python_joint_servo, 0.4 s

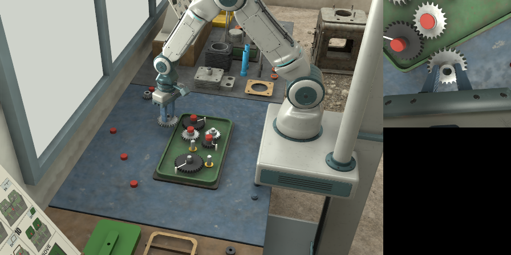R joints -5 35 -9 114 10 31 12, 521 -23 84, 0 0 -100, 39 92 0, 29. Torso joints 518. Base. Camera 121 1267 1039, 19 -78 -60, -97 -24 1
arm.servo_j([-0.080, 0.612, -0.160, 1.994, 0.175, 0.544, 0.202])
arm.gripper.move(0.029)
torso.move(0.518)
base.move(0.000, 0.000, 0.000)

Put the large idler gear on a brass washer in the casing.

arm.servo_j([-0.226, 0.458, -0.165, 2.267, 0.173, 0.424, 0.314])
arm.gripper.move(0.001)
